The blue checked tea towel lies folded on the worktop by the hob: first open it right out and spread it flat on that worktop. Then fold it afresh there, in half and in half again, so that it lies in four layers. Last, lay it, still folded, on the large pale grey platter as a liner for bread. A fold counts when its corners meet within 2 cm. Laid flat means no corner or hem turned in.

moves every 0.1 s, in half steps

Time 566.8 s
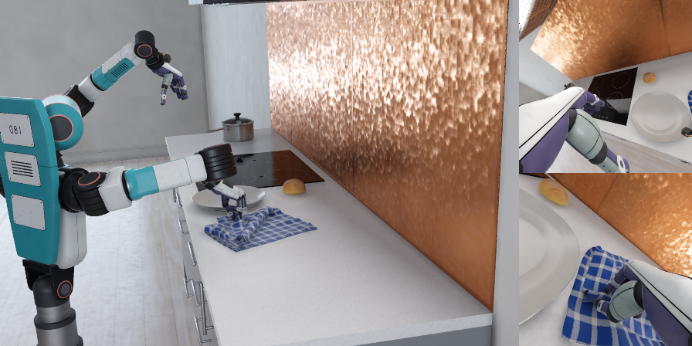C515 R474672753506600500600494502000t516540622i516560622m506537587r491531578l481532570e467606675 L424576793500600500444500417093t515510622i521397619m504395623r487394619l472398598e342574781

Ri500498500
hold
Ri500496499
Ri501496499
hold
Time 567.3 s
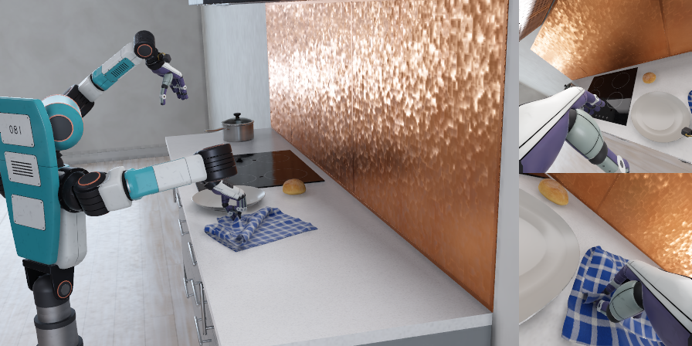C515 R474672753506600500600494502000t516540623i517556621m506536587r491531578l481532570e467606675 L424576793500600500444500417093t515510622i521397619m504395623r487394619l472398598e342574781

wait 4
Ri499503500
Rt500508497i500496499m500499499r500500499l501500500
Rt501515493i502488496m501498496r500499496l501499497
Rt502521490i504481493l502499496
Rm500498496r500499496
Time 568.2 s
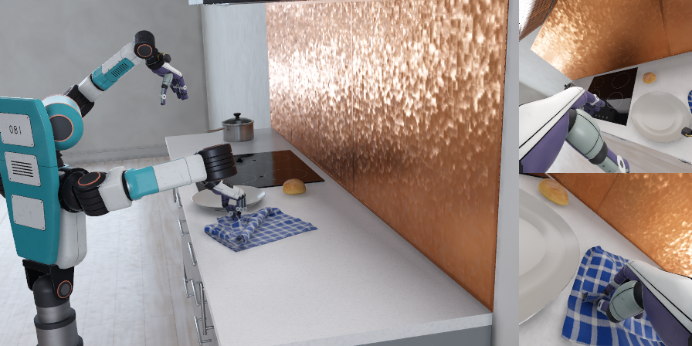C515 R474672753506600500600494502000t516541622i517555621m506536585r491530575l483531566e467606675 L424576793500600500444500417093t515510622i521397619m504395623r487394619l472398598e342574781

Rm500498496r500499496l502500496
Rt502522490i504482493m500498496r500499496l501500496
Rm501498496r500499496l501499496
Rm501498496r500499496l501500496
R500496500t502523489i504481492r500499496l501500496
R500486500m500498496r500499496
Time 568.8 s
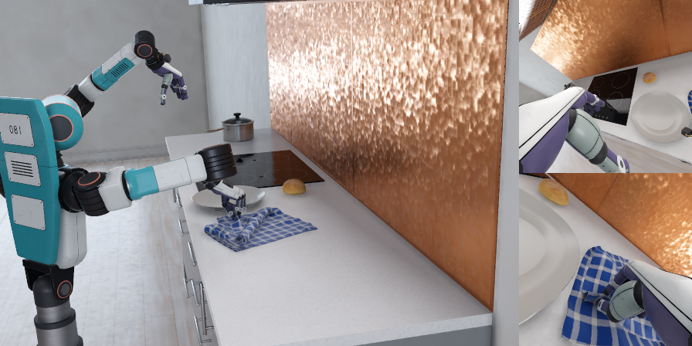C515 R474672753506600500600494502000t516541622i517555621m506535584r492529569l483531560e467606675 L424576793500600500444500417093t515510622i521397619m504395623r487394619l472398598e342574781

R503474497501500502500r500500496l500500497
R517466493500508506500m500498496r500500496
R532464488499518511500e498488488
R541464485501522515500m501498496r500500497e498486486
R541466485502522512500
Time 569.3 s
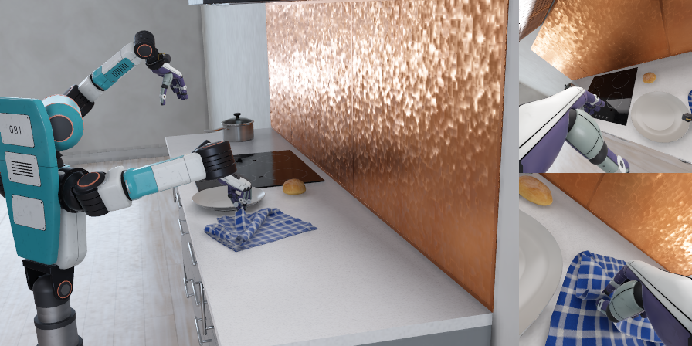C515 R480664751498600500600502491000t516541622i517555621m506535583r492528565l483531556e467603672 L424576793500600500444500417093t515510622i521397619m504395623r487394619l472398598e342574781

R524478490501514508500m500498496r500501498
hold
Rm500498496
R499500498
Rm501499496
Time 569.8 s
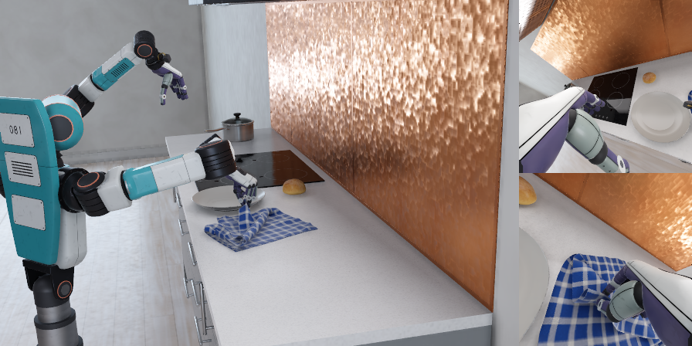C515 R483661750494600501599506485000t516541622i517555621m506534582r492529564l483531556e467603671 L424576793500600500444500417093t515510622i521397619m504395623r487394619l472398598e342574781

Rm501499496
Rm501499496
R518486492501508502500m500499496
R544470479502518506500m500499496
R558468473503524510500m500499496
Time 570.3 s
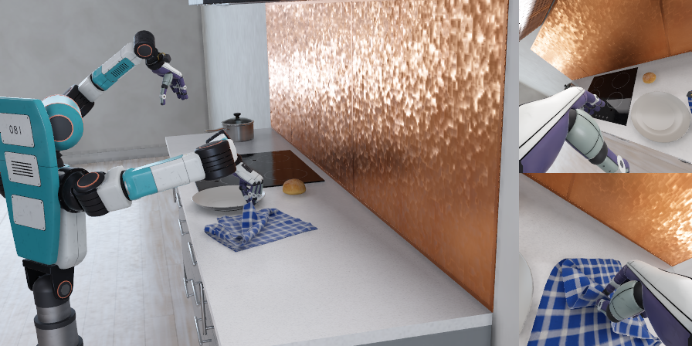C515 R489657747492600502597509476000t516541622i517555621m506534579r492529564l483531556e467603669 L424576793500600500444500417093t515510622i521397619m504395623r487394619l472398598e342574781

R565474473503526510500m501499496
R568484476503528510500m501499496e499498498
R568496478504530511500m500499496e500500506
R567506480506530511500m500499496e501506510
R563516482505530509500m500499496e502512512
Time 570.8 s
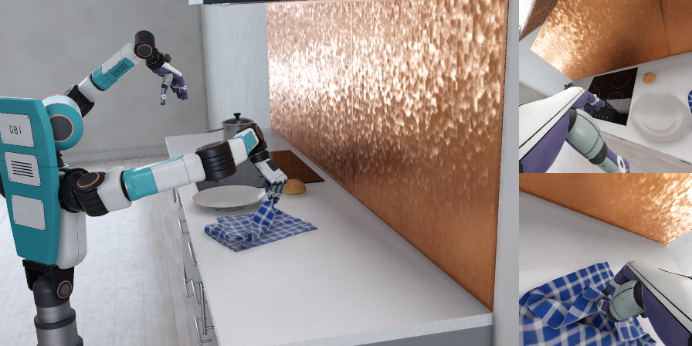C515 R506655741483598509586519454000t516541622i517555621m507533574r492529564l483531556e467603669 L424576793500600500444500417093t515510622i521397619m504395623r487394619l472398598e342574781

R558524483504528507500m500499496e501512516
R550528486506526506500e502510518
R542532488506524506500
R535532491504522505500
R522524495503516501500
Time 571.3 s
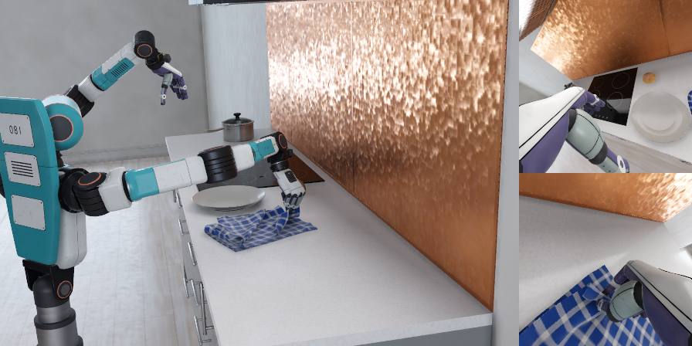C515 R519664738479596518571528435000t516542622i517555621m507533571r492529564l483531556e467607675 L424576793500600500444500417093t515510622i521397619m504395623r487394619l472398598e342574781

R508508499
hold
hold
hold
R506508494503504503500
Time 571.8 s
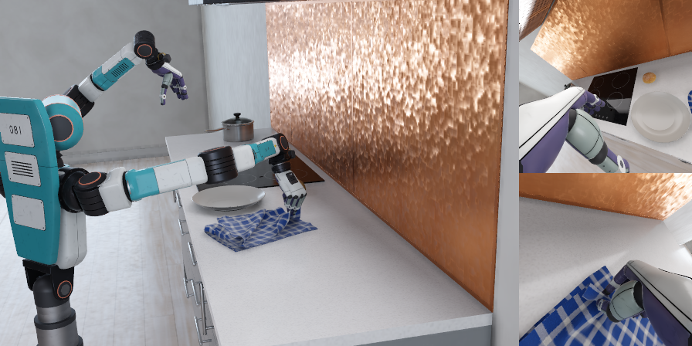C515 R520665738480596520569528433000t516542622i517555621m507533571r492529564l483531556e467608675 L424576793500600500444500417093t515510622i521397619m504395623r487394619l472398598e342574781

R513516487507508508500
R516518484509508510500
R515516487509508508500
R515514487509510508500
R513512489509508508500
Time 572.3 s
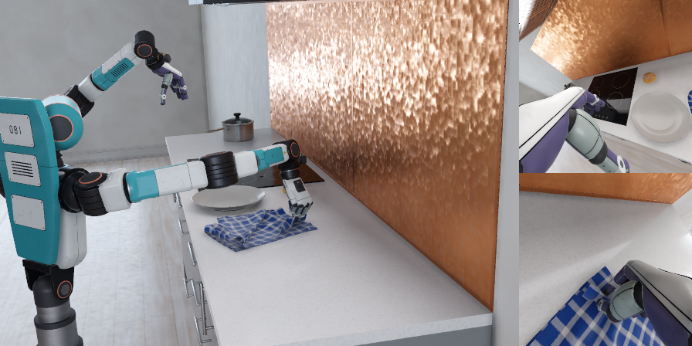C515 R524670734475592530560539430000t516542622i517555621m507533571r492529564l483531556e468611674 L424576793500600500444500417093t515510622i521397619m504395623r487394619l472398598e342574781

R508506493506504504500
hold
hold
hold
R501498496
R504498492t503525487i505477490l500500501
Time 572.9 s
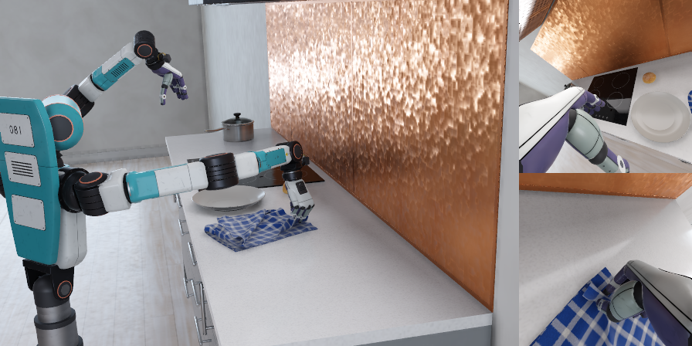C515 R525670734474591531559541431000t516542622i517555621m507533571r492529564l483531556e468612673 L424576793500600500444500417093t515510622i521397619m504395623r487394619l472398598e342574781

R504500492494500496500t502519491i503483493m500500503r500500502l501500503
R503500495489500491500t500506497i501494498m500501510r500499506l500500508
R501500497488500489500t499494500i499505501m500503510r499501509l500501511
R503498497487500487500t499496500i499503501m500502507l499501507
R503498497486500488500t499492500i499506501r500501504
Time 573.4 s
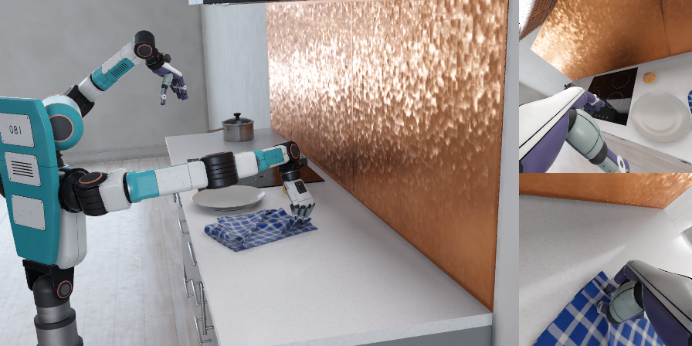C515 R526670732480595524561532428000t516539622i516557621m507534580r492529573l483531565e468611674 L424576793500600500444500417093t515510622i521397619m504395623r487394619l472398598e342574781

R501498497486500490500t499496500m500502506r500501503l500501502
R501498496488502489500t500494500i500505501r500501503l500501502
R503498495488500489500t500499500i500501500l500501505
R503496495487500487500t500496500i499503500r500501502
R501496497486500490500t500499500i499501500r500501501l500500502
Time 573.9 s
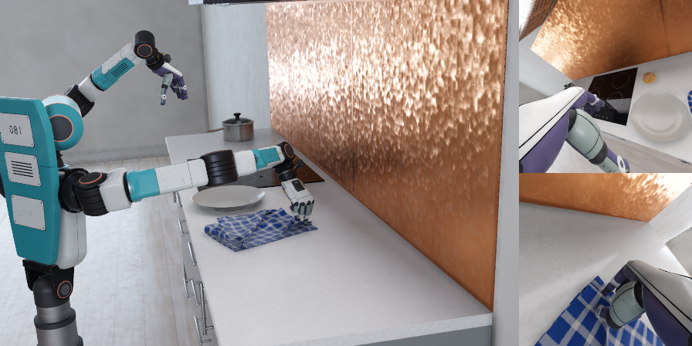C515 R527670731492599511564514424003t515532622i516563622m507537586r491531578l482532570e468611677 L424576793500600500444500417093t515510622i521397619m504395623r487394619l472398598e342574781

R501498497489500491500t500495500i499505501l500500501
R503500495491500492500t500493500i499507501
R504500492t500490500i500509500
R504500494t500490500i500510500
Re498494501
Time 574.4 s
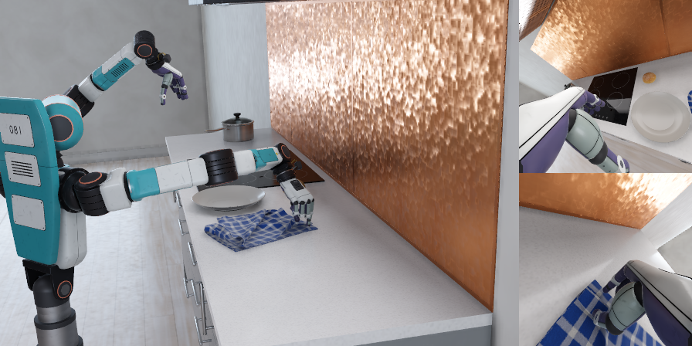C515 R529670729496600504564506424019t515521622i515574623m507537586r491532579l482532571e468610679 L424576793500600500444500417093t515510622i521397619m504395623r487394619l472398598e342574781

Ri500503500
hold
hold
hold
hold
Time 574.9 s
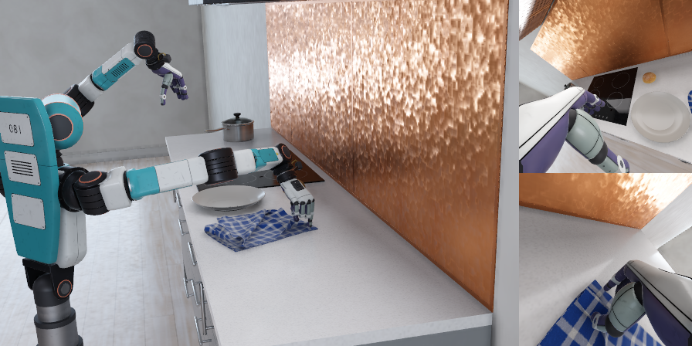C515 R529670729496600504564506424024t515518622i515577623m507537586r491532579l482532571e467610679 L424576793500600500444500417093t515510622i521397619m504395623r487394619l472398598e342574781

hold
R499498498
hold
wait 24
R497484503497502499500t500502500i500506500
R492472509497502497500t500506500i500503500
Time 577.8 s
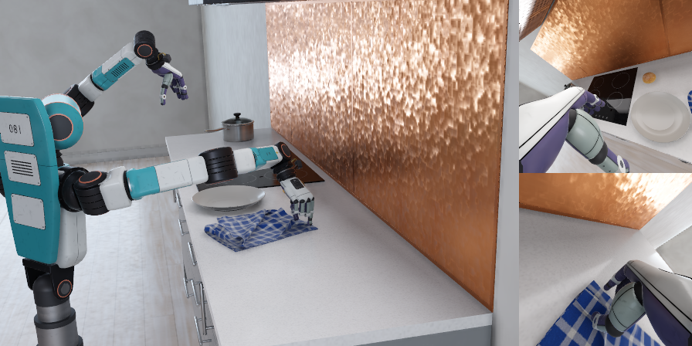C515 R528668730497600503564504423025t515519622i515580623m507537586r491532579l482532571e467609679 L424576793500600500444500417093t515510622i521397619m504395623r487394619l472398598e342574781

R488478516494502496500i500498500
R487492519494504494500t500504500i500492500
R485500519492506494500t500503500
R483500520492504494500t500503500i500495500
R485500519492504494500t500499500i500495500
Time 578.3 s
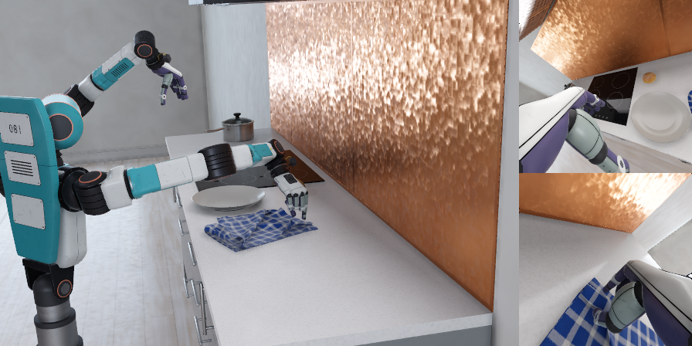C515 R525666735503600497561496421014t515525622i515572623m507537586r491532579l482532571e466608685 L424576793500600500444500417093t515510622i521397619m504395623r487394619l472398598e342574781

R485500519492504494500t501504499i501490499m500499499r500499498l501500499
R488508516494504496500t500501500i500497500m500500501r500500499l501500500
R493516511497502497500
R496526506497502499500l500500501
R498530501
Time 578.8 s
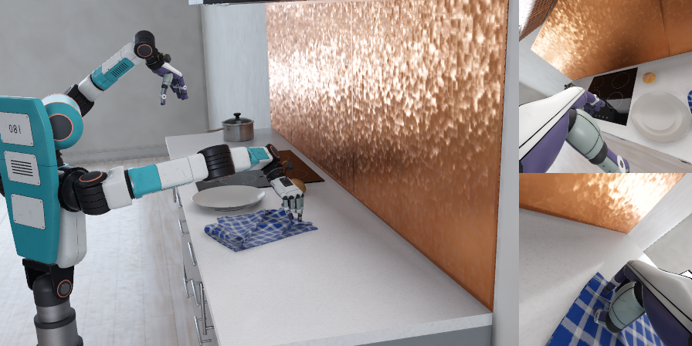C515 R523671738505600492559491420012t515526622i515568623m507537587r492532578l482532570e465610691 L424576793500600500444500417093t515510622i521397619m504395623r487394619l472398598e342574781

R500520500
R499506498
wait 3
R500502500
R500504500
Rt500501500
R499504498
hold
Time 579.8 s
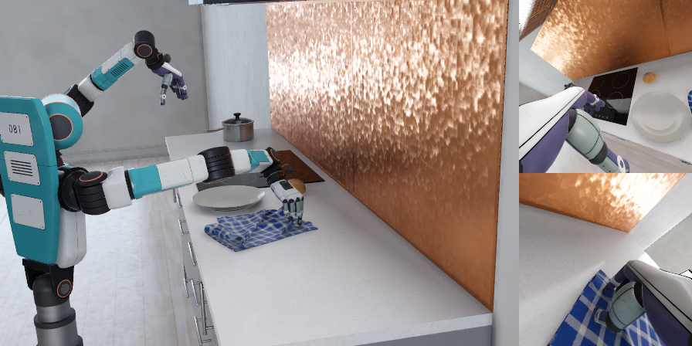C515 R523673738505600493559491420011t515527622i515569623m507537587r492532578l482532570e465612692 L424576793500600500444500417093t515510622i521397619m504395623r487394619l472398598e342574781

R501506497t500500501
Rt500499501
Rt500498501i500501500
R503506495500500500500t500496500i500503500
R504506492t500497501i500501500
R506506492503500501500t500494501i500503500
